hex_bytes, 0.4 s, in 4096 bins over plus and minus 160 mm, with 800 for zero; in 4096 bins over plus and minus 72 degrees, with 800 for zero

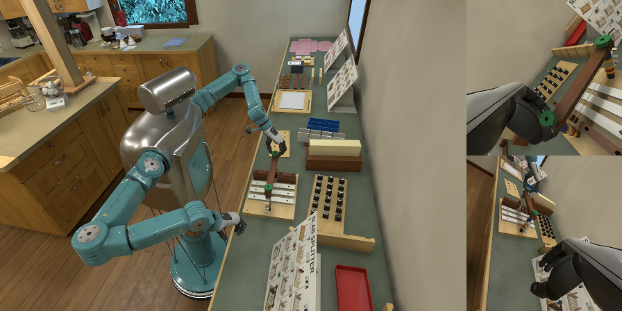R -84 818 562, 0 100 0, 87 -1 50, 33, tips 15 23 124, 22 70 125, 4 71 125. L 131 850 1036, -2 100 0, -86 -1 51, 26, tips 14 -25 124, 21 -67 126, 3 -66 125. Base. Camera 1893, -6 63 77, 100 9 0

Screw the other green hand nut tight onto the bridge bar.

800800800800800800A948008008008008008008008008007F98038028077FDB68E23800800800800800800800800800800800800
